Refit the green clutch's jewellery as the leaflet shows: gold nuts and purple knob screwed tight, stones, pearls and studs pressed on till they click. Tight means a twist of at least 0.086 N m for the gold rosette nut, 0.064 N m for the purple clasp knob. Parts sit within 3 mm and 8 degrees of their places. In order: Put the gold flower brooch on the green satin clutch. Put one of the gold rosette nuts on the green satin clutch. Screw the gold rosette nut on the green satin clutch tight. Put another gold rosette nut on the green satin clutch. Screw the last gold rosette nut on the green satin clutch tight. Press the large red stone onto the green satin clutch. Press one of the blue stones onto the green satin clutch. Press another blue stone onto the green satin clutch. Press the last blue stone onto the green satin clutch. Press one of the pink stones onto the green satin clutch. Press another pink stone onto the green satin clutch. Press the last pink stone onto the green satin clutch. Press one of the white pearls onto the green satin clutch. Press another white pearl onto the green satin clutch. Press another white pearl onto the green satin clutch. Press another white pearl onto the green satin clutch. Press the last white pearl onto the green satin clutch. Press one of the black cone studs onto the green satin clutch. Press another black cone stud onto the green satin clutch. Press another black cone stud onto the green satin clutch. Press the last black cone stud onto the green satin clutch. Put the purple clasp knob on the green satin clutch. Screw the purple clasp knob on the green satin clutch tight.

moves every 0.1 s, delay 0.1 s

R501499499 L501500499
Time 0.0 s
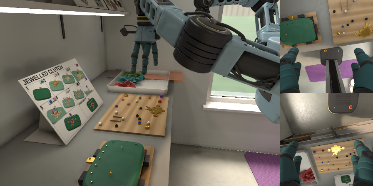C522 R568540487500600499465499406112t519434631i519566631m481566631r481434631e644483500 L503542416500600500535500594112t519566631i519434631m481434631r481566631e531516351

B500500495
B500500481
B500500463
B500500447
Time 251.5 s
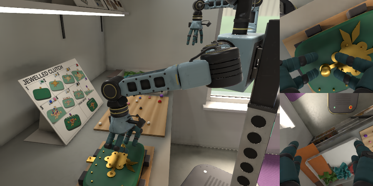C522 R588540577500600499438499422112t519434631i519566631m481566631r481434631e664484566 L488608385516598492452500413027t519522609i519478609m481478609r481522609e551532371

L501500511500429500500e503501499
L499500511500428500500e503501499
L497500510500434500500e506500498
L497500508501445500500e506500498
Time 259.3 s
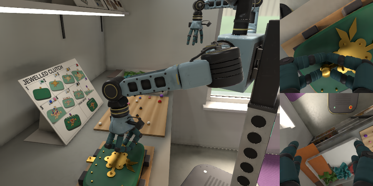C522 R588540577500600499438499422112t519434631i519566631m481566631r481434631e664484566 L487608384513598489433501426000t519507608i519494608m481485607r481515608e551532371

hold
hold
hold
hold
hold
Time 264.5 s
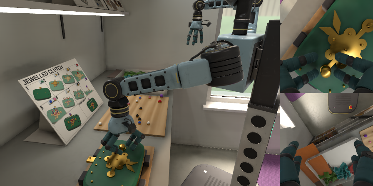C522 R588540577500600499438499422112t519434631i519566631m481566631r481434631e664484566 L486609383510598485413501450027t519522609i519478609m481477609r481522609e551531371

L501496499492504496500
L501496499489506495500
L500498500489506495500
L500500500491505496500
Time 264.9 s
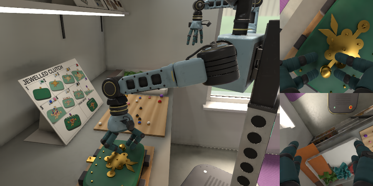C522 R588540577500600499438499422112t519434631i519566631m481566631r481434631e664484566 L486608382513596476411501455027t519522609i519478609m481477609r481522609e549531371

L500501501494504497500
L501501500
L502500500498501499500m500501500
hold
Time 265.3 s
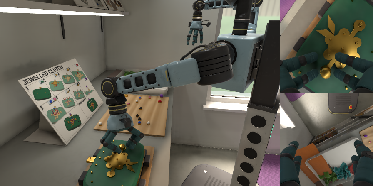C522 R588540577500600499438499422112t519434631i519566631m481566631r481434631e664484566 L486608382515594469409501458027t519522609i519478609m481477609r481522609e545531373

hold
hold
L500500501t500495500i500505500m500505500r500495500
L500501501
Lt500495500i500505500r500495500
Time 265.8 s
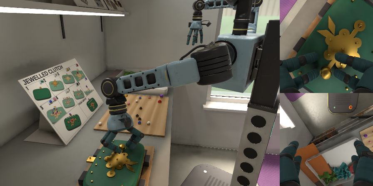C522 R588540577500600499438499422112t519434631i519566631m481566631r481434631e664484566 L486608382515594469409501458026t519521609i519479609m481479609r481521609e545531373

Lt500495500i500505500r500495500
Lt500495500i500505500m500499500r500495500
Lt500495500i500505500r500500499
Lt500495500i500505500r500501499
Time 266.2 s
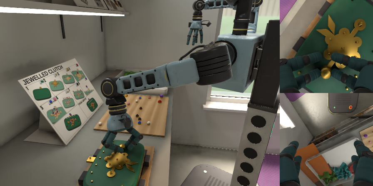C522 R588540577500600499438499422112t519434631i519566631m481566631r481434631e664484566 L486608382515594469409501458013t519514609i519485609m481482609r481517610e545531373

Lt500495500i500505500
Lt500495500i500505500
Lt500495500i500505500
Lt500496500i500505500
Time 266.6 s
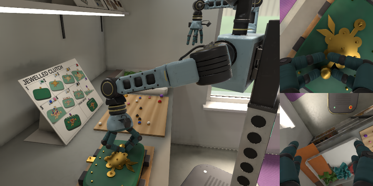C522 R588540577500600499438499422112t519434631i519566631m481566631r481434631e664484566 L486609382515594469409501458001t519508609i519491609m481481609r481518609e545531373

Lt500498498i500503498m500504498r500495498
Lt500495495i500508493m500511494r500489494
Lt500492491i500513487m500516489r500484489
Lt500491492i500513487m500516488r500484488
Lt500492493r500485488
Li500512489
hold
L501498500500504500500
L500498500500510500500
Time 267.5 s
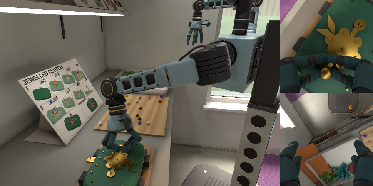C522 R588540577500600499438499422112t519434631i519566631m481566631r481434631e664484566 L486609382515594469409501458000t519505607i519495607m481483608r481515608e545531373

L499498499500517500500
L498499499500520500500e507500497
L498499499500518501500
hold
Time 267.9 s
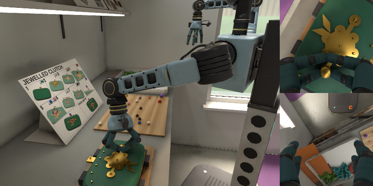C522 R588540577500600499438499422112t519434631i519566631m481566631r481434631e664484566 L485609382511594466404501472000t519505607i519495607m481484608r481514608e546531373

hold
L501499500501502500500
L501499500
hold
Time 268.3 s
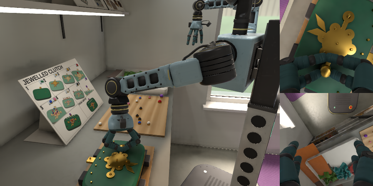C522 R588540577500600499438499422112t519434631i519566631m481566631r481434631e664484566 L484609382507594466402500481000t519505607i519495607m481484608r481514608e547531372

L501499500500500500500
hold
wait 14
L500499500500507500500
L499498500500514500500
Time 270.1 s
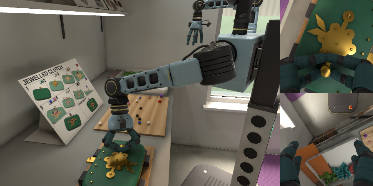C522 R588540577500600499438499422112t519434631i519566631m481566631r481434631e664484566 L484609382507594466402501481000t519505607i519495607m481484608r481514608e547531372

L498498499500519501500
L498498499500520501500m500514490r500487490
L499499498500515501500r500488491
L500499498
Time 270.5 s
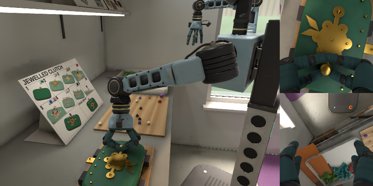C522 R588540578500600499438499422112t519434631i519566631m481566631r481434631e664484566 L483608382500594465400500501000t519505607i519495607m481485607r481512607e548530372

hold
hold
hold
hold
hold
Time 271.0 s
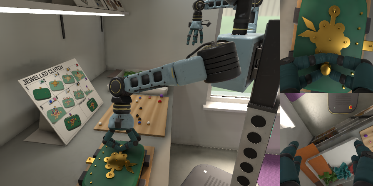C522 R588540578500600499438499422112t519434631i519566631m481566631r481434631e664484566 L483608382498594465400500506000t519505607i519495607m481485607r481513607e549530371

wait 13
Lt500493494i500511490m500512491r500489491
Lt500501497i500503495m500507495r500495495
Lt500511501i500490500m500497500r500504500
Lt500517502i500483502m500492502r500510502
Lt500515503i500484504m500491503r500511503
Lm500492503r500510503
